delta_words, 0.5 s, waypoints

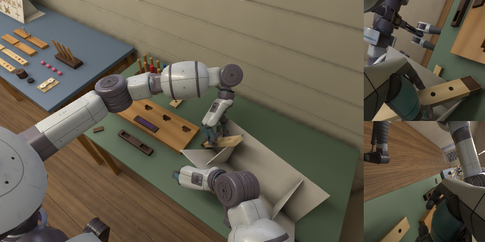R 27 720 279, 9 87 49, -98 -1 20, 25, tips 24 27 133, 25 90 135, 9 55 92. L 134 721 429, 32 85 -41, 78 1 63, 20, tips 22 -32 153, 22 -90 155, 9 -54 87. Base. Camera 1637, -2 81 59, 100 3 0

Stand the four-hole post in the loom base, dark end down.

R right 0 tipaway 0 open 1t500499500i500500500m500499500 L left 28 up 59 away 33 ccw 3 tipright 1 close 15t502475493i504526494m500500493 B500500500
